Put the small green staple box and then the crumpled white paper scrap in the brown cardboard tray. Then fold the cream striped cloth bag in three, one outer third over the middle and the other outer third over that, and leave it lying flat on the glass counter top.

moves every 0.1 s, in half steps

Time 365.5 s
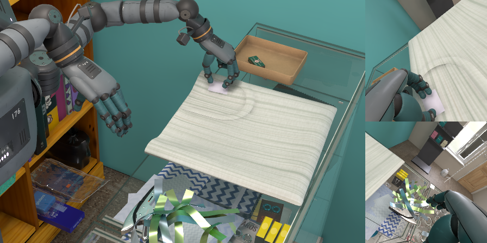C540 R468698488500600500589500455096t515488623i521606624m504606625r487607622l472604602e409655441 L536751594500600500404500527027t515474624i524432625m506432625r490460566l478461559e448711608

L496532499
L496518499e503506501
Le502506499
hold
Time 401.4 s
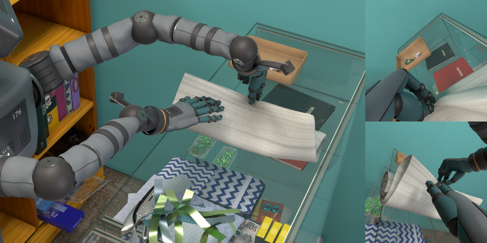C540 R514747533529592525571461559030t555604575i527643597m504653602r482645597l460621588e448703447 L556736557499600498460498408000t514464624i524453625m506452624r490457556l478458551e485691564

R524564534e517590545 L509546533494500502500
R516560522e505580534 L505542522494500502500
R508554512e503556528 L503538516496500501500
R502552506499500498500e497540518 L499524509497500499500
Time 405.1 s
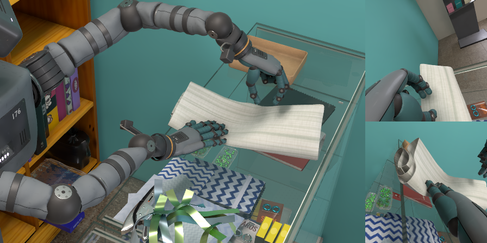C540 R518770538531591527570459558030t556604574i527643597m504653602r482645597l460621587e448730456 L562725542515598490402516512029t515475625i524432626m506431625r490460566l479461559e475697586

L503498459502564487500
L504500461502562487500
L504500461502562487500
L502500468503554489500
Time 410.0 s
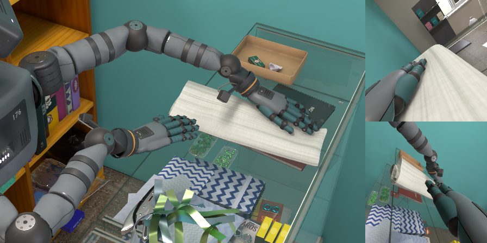C540 R498747514531592525570460559030t556604575i526643597m504653602r483645597l460623585e438716423 L573761552525596489412528538030t556396574i526356597m505347602r483358601l460377585e477712587

R431468420t499500500 L496536499e509510489
R436470426 L496528499e509510489
R449476441t501500500 L493518498
R463484459 L495498497m500503503
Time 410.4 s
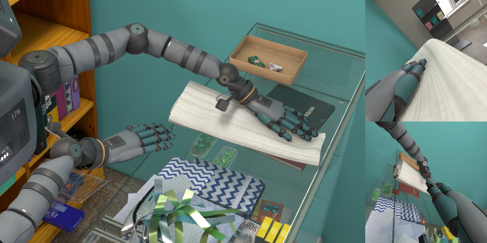C540 R483739496531592525570460559030t555604575i526643597m504653602r483645597l460623585e424712408 L573768552527596489412529538031t556396574i526356596m504344599r483358601l460377585e478713586

R481492481 L496472499i501501500m500504505
R494498496 L496456499m500504505r500497496
L496470499
Lm500501500
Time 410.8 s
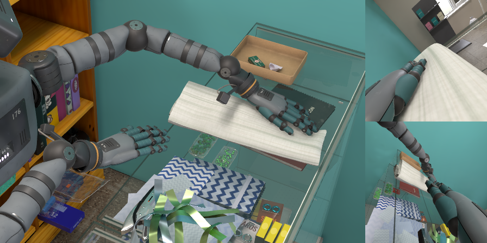C540 R481739494530592525571461559030t556604575i526643597m504653602r483645597l460623585e421711406 L573762552526596489412528538029t556396574i527357597m504347603r483358601l460377585e477711587

Lm500499499r499497497
Lr499497496
hold
Lr500498498
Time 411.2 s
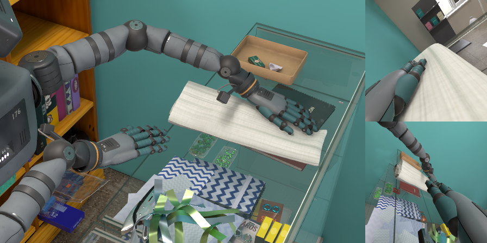C540 R481739494530592525571461559030t556604575i526643597m504653602r483645597l460623585e421711406 L573762553526596489412528538030t556396574i527357596m504346602r482356599l460377585e477711587

R495500497 L495496497r500500499
hold
hold
R496498499 L495498497
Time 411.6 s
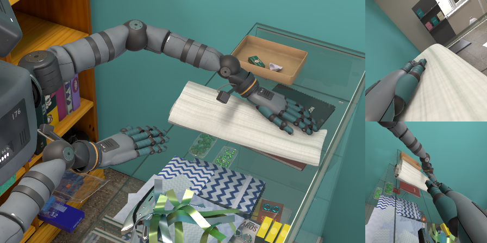C540 R480739494530592525571461559030t556604575i526643597m504653602r483645597l460623585e421711406 L573762552526596489412528538030t556396574i527357596m504346602r482356597l460377585e477711587

hold
L496494499
L492464501
L484428501
L453430511
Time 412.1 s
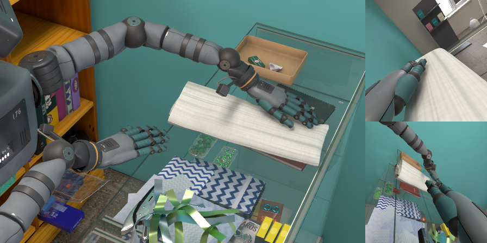C540 R480739494530592525571461559030t556604575i526643597m504653602r483645597l460623585e421711406 L573757553526596489412528538029t556396574i527357596m504346602r482356597l460377585e475709589

L420456524
L397478534
L389488535
L389494535e413546548
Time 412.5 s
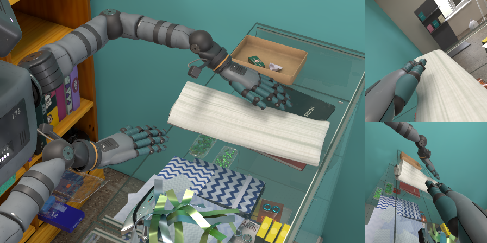C540 R480738494530592525571461559030t556604575i526643597m504653602r483645597l460623585e421711406 L552748560526596490412528538029t556396574i527357596m504347602r482356597l460377585e458714603

L389496533e411554538
L389498533e408554528
L391496534e407550518
L403510530e416546507
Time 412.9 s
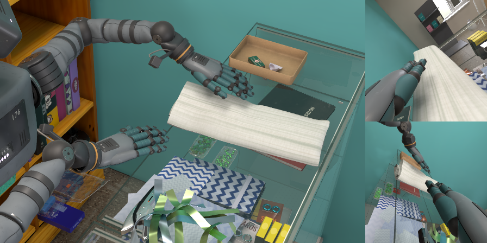C540 R480738494530592525571461559030t556604575i526643597m504653602r483645597l460623585e421711406 L528747568527596490412529537029t556396574i527357596m504347602r482356597l460377585e437726610

L418528525e422542499
L448550515
L477566506
L492564501
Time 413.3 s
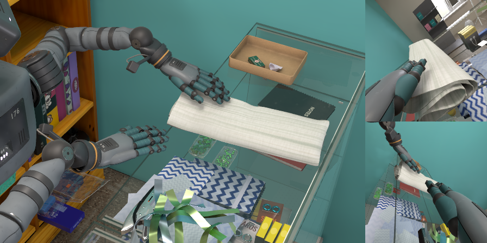C540 R480738494530592525571461559030t556604575i526643597m504653602r483645597l460623585e421711406 L517757572526596489412528538029t556396574i527357596m504347602r482355597l460377585e423733610

L497552499e493510498
L497544499
L496538499
L496524499
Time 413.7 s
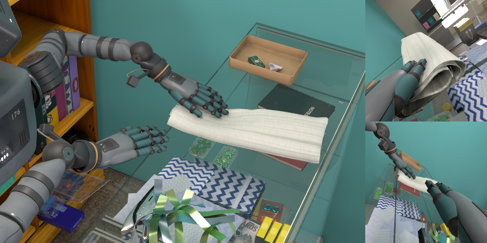C540 R480739494530592525571461559030t556604575i526643597m504653602r483645597l460623585e421711406 L517767571526596489412528538030t556396574i527357596m504346601r482355597l460377585e421734609

L496508501m500501501
L498484501i500500501r500500501
L498458501m500503503
L497432499e516490503
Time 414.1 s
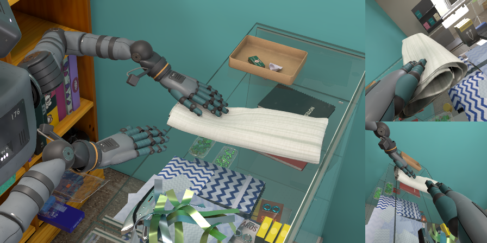C540 R480739494530592525571461559030t556604575i526643597m504653602r483645597l460623585e421711406 L517765572526596489412528538030t556396574i527356596m505346601r482355597l460377585e421733610

L496414501e520494502
L489406510m500499500e518490503
L480408523m500499499e514486504
L471414541e505494503
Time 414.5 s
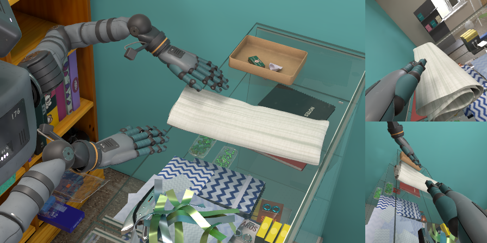C540 R480739494530592525571461559030t556604575i526643597m504653602r483645597l460623585e421711406 L515744575526596489412528538030t556396574i527356597m505346602r482355598l460377585e424731610

L462422557
L456428563
L456432563m500501500
L463444554
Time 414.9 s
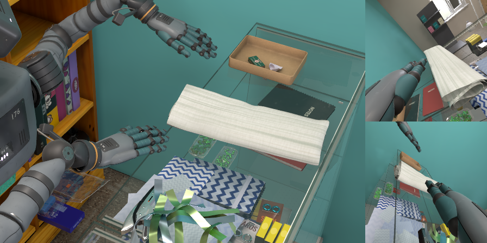C540 R480738494530592525571461559030t556604575i526643597m504653602r483645597l460623585e421711406 L506728588526596489412528538028t556396574i527356597m505350607r482355598l460377585e423731610

L473460540m500496495e515494501
L484476522e511498501
hold
hold
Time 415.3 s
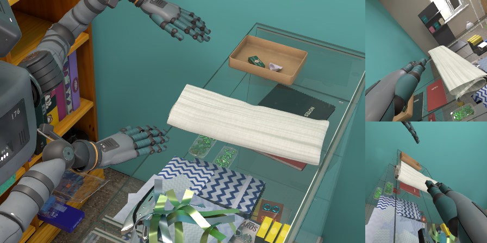C540 R480739494530592525571461559030t556604575i526643597m504653602r483645597l460623585e421711406 L503722594526596489412528538028t556396574i527356597m505350606r482355598l460377585e425730611

hold
Lm500501500
Lm500497496
L498500501
hold
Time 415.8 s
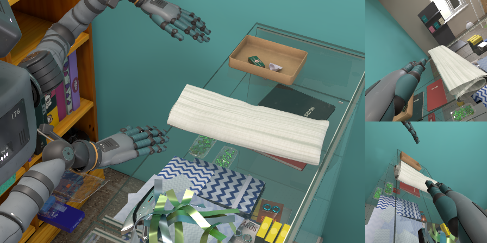C540 R480739494530592525571461559030t556604575i526643597m504653602r483645597l460623585e421711406 L503722594526596489412528538027t556396574i527356597m505351607r482355598l460377585e425730611

L498500501
hold
L497498499
Lm500501500
Lm500497496
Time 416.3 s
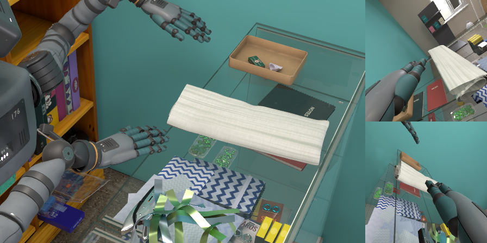C540 R480739494530592525571461559030t556604575i526643597m504653602r483645597l460623585e421711406 L503722594526596489412528538028t556396574i527356597m505351607r482355598l460377585e425730611

hold
hold
hold
hold
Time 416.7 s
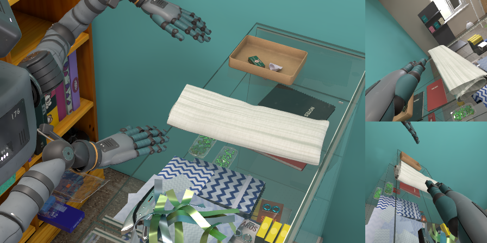C540 R480739494530592525571461559030t556604575i526643597m504653602r483645597l460623585e421711406 L503722594526596489412528538028t556396574i527356597m505350606r482355598l460377585e425730611

hold
hold
hold
hold
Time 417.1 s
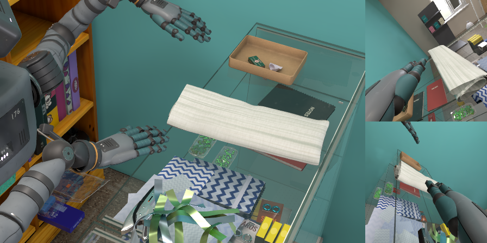C540 R480739494530592525571461559030t556604575i526643597m504653602r483645597l460623585e421711406 L503722594526596489412528538028t556396574i527356597m505350606r482355598l460377585e425730611

done
